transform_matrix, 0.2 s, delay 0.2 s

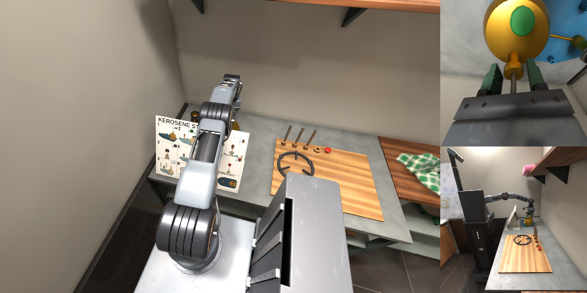R 103 -637 162, 0 0 -100, 94 33 0, 47. Base. Head -75 52. Camera -41 94 836, 16 -59 -79, -97 -26 0
matrix: -0.333 0.943 0.000 0.103 0.943 0.333 -0.003 -0.637 -0.003 -0.001 -1.000 0.162; gripper: 0.047
base: 0.000 0.000 0.000
head: -1.308 0.909

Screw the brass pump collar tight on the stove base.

matrix: -0.843 0.538 0.002 0.103 0.538 0.843 -0.002 -0.636 -0.003 -0.001 -1.000 0.161
head: -1.306 0.909
